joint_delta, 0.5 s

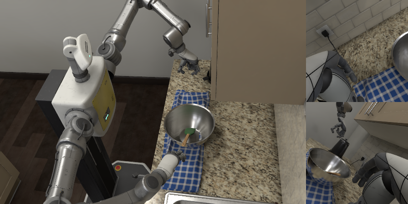R joints 53 99 -82 131 5 17 65, 476 -231 219, 20 43 -88, 37 80 47, 42, tips 14 22 134, 25 79 136, 6 80 135, -12 80 131. L joints 98 98 -99 125 -96 55 -124, 474 314 233, -17 -12 -98, -98 -5 17, 20, tips 16 -25 122, 17 -75 124, 7 -47 80, -11 -43 71. Torso joints 821. Camera 660 -923 1409, -21 64 -74, 98 18 -13

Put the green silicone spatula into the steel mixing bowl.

done
